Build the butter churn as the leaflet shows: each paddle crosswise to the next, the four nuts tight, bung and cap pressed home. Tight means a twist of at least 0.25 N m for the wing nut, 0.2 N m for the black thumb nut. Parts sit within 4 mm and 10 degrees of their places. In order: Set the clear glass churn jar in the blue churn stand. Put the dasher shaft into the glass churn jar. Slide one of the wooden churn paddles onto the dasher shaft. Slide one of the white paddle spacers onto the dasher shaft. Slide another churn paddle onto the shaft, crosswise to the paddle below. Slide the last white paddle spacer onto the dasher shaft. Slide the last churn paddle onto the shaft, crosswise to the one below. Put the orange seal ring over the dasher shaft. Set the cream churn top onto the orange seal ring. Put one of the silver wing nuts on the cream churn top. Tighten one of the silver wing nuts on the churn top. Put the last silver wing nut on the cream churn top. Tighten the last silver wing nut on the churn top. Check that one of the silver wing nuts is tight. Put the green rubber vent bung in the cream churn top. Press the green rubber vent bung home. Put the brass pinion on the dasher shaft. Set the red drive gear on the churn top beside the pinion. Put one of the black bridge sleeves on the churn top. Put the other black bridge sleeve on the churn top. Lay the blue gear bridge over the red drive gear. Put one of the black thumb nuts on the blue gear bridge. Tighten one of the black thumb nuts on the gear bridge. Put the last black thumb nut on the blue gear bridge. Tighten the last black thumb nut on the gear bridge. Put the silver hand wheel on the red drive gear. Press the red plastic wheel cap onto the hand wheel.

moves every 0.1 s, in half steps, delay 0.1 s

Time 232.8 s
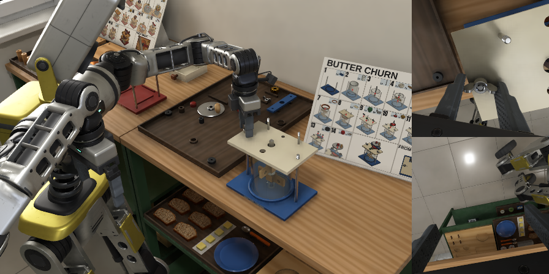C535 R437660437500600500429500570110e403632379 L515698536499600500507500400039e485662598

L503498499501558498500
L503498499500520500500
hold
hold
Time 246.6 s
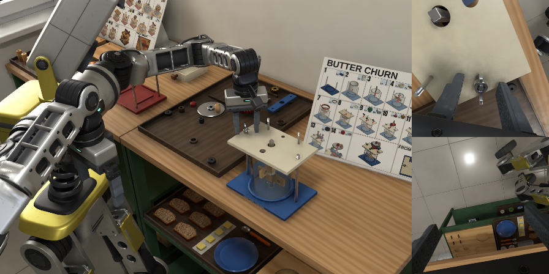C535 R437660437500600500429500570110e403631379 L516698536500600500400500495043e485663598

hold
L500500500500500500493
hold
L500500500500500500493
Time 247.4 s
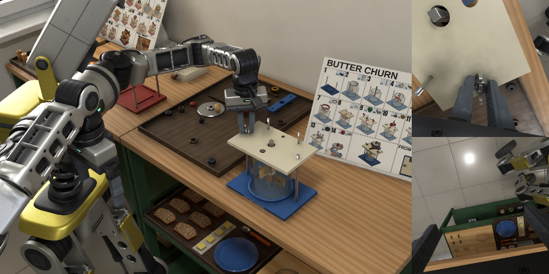C535 R437660437500600500429500570110e403631379 L515698536500600500400500495017e485663598

hold
L503500499499498497494
hold
L502500501500500500500
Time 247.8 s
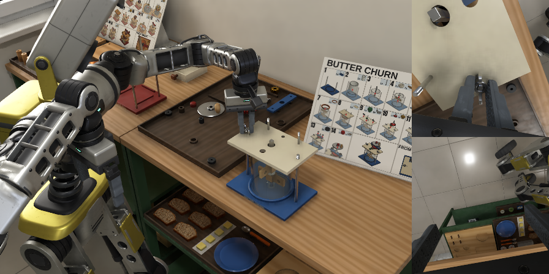C535 R437660437500600500429500570110e403631379 L515698536500600500400500494016e485663598

hold
hold
L503500499500522500500
L503500499500544500500
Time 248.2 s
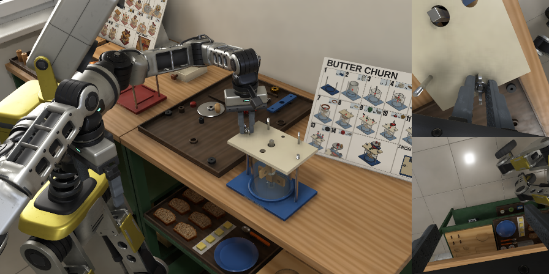C535 R437660437500600500429500570110e403631379 L515698536500600500400500501015e485664598

L502500501501550498500
L501500503501550498500
L501500503500552500500
L502500501500552500500
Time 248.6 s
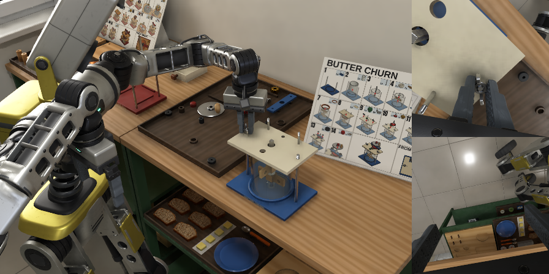C535 R437660437500600500429500570110e403631379 L515698536500600500408500539015e485664598

L504500501500552500500
L504500501500552500500
L504500501500550500500
L504500501500550500500
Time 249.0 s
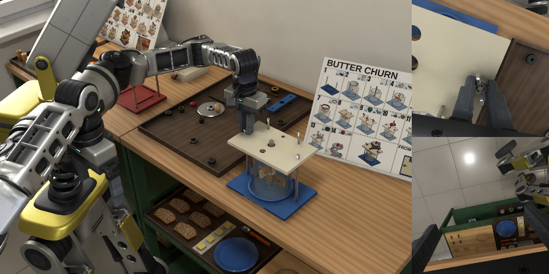C535 R437660437500600500429500570110e403631379 L515698536500600500429500571015e485664598

L504500501501552498500
L504500501501552498500
L504500501500552500500
L504500499500552500500
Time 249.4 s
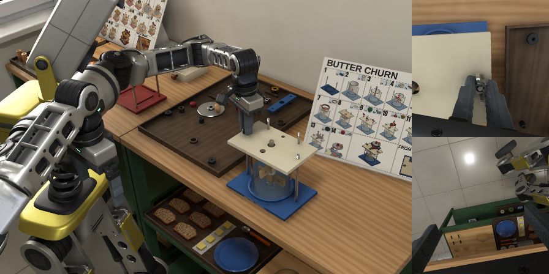C535 R437660437500600500429500570110e403631379 L515698536500600500462500593015e485664598

L504500499501552498500
L506500500499552497500
L506500500498552499500
L504500499500550500500e501492503
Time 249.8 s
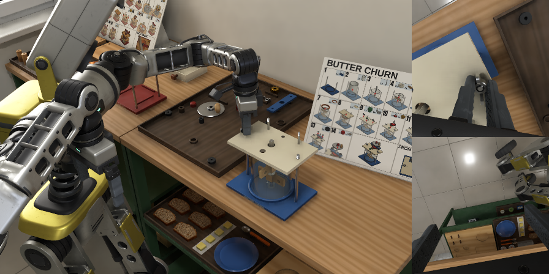C535 R436660437500600500429500570110e403631379 L515698536499600500501500600015e485664598

L504500501501550498500
L504498501501552498500
L504498501499552497500
L504498499499552497500
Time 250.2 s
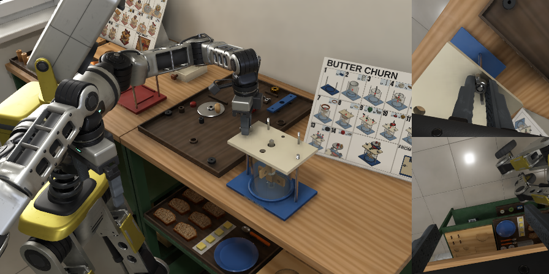C535 R437660437500600500429500570110e403632379 L515698536500600500539500592015e485663598

L504498499501552498500
L504498499500552500500
L504500501500552500500
L502500501499552497500
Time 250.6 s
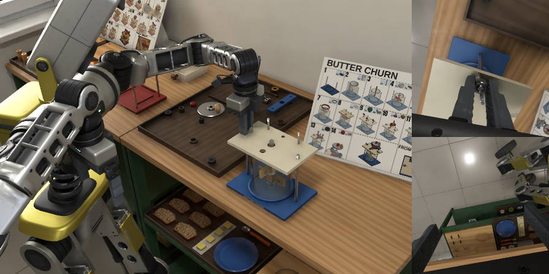C535 R437660437500600500429500570110e403632379 L515698536499600500571500570015e485663598

L502500501499550497500
L502500501500550500500
L502500501500552500500
L502500501500552500500
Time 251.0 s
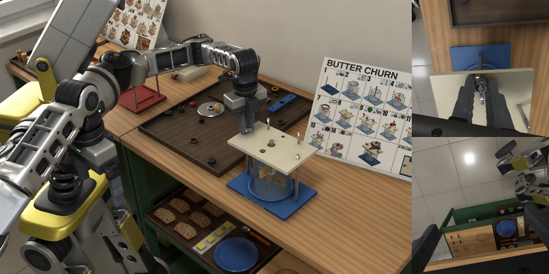C535 R437660437500600500429500570110e403632379 L515698536500600500593500538015e485663598

L502500501500552500500
L503500499500550500500
L503500499500550500500e500492500
L503500499500552500500
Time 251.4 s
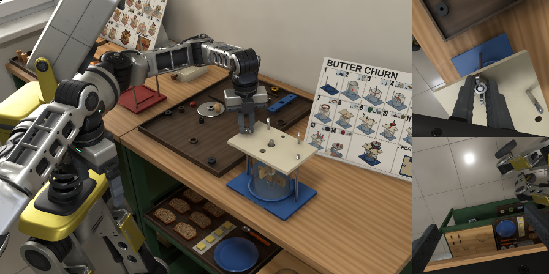C535 R437660437500600500429500570110e403631379 L515698536500600500600500499015e485662598

L503500499501552498500
L503500499501550498500
L501500498500550500500
L501500498500550500500
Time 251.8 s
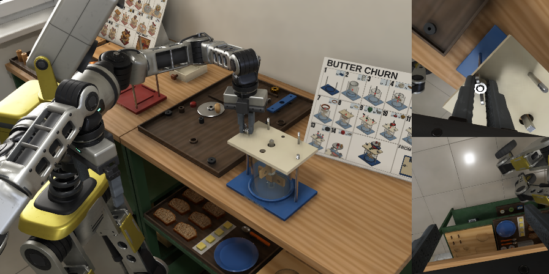C535 R437660437500600500429500570110e403631379 L515698536500600500592500461015e485662598

L501500498500552500500
L501500498500552500500
L501500498500550500500
L501500498500550500500
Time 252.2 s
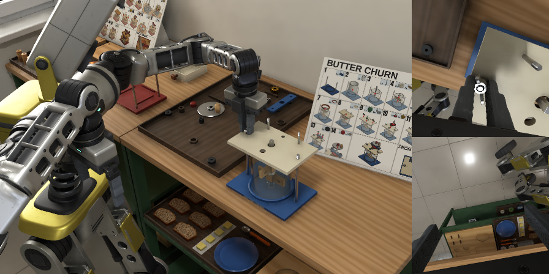C535 R437660437500600500429500570110e403631379 L516698536500600500570500429015e485662598

L501500498500552500500
L501500498500552500500
L501500498500550500500
L501500498500550500500
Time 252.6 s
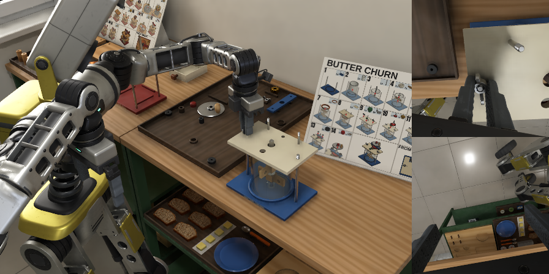C535 R437660437500600500429500570110e403631379 L516698536500600500538500407015e485662598

L501500498500550500500
L503500499500552500500
L503500499500552500500
L503500499500550500500
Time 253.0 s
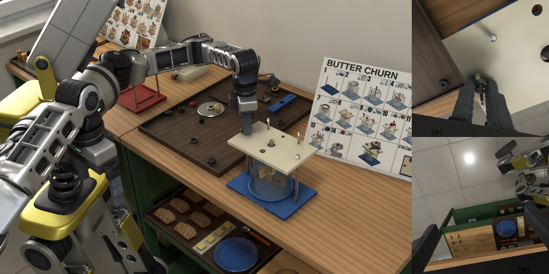C535 R437660437500600500429500570110e403631379 L516698536500600500499500400015e485662598

L501500498500550500500
L501500498500550500500
L500500500500550500500
L500500500500552500500e499492504
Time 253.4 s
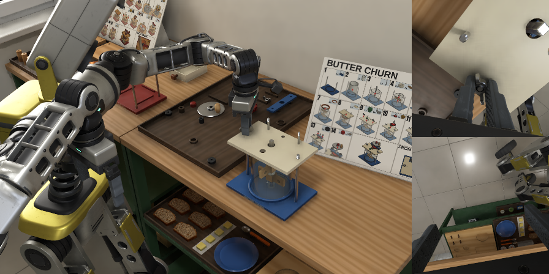C535 R437660437500600500429500570110e403631379 L516698536500600500461500408015e485662598

L500498500500552500500
L500498500500546500500
L500498500500528500500
L500498500500510500500
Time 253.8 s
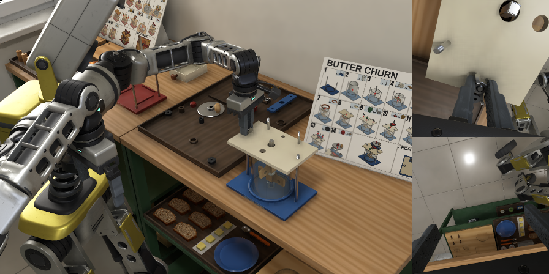C535 R437660437500600500429500570110e403631379 L516698536500600500434500425015e485661599

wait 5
L500496500
hold
hold
L500496500500500500534
hold
hold
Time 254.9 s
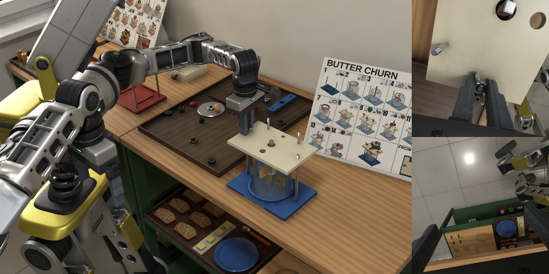C535 R437660437500600500429500570110e403631379 L516697536500600500434500425036e485661598

hold
L500502500500476500500
L500502500500436500500
L500502500500408500500
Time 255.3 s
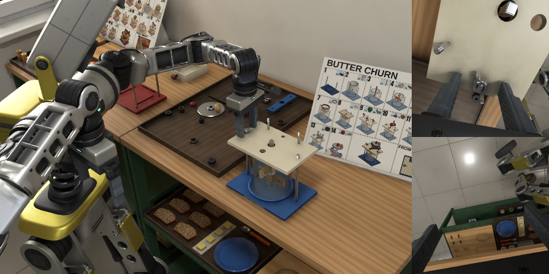C535 R437660437500600500429500570110e403631379 L516697536500600500445500416049e485661598

L500502500500400500500
L500500500500400500500
L500500500500400500500
L500500500500398500500e499496504
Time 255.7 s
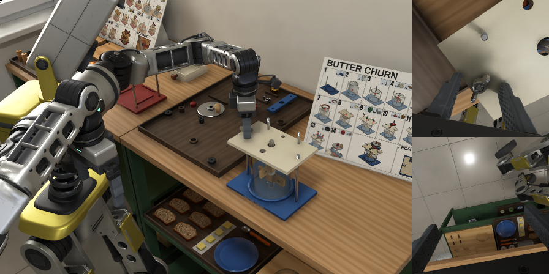C535 R437660437500600500429500570110e403631379 L516697536500600500517500402049e485662598

L500500500500398500500
L500498500500400500500
L500500500500400500500
L502500501500400500500
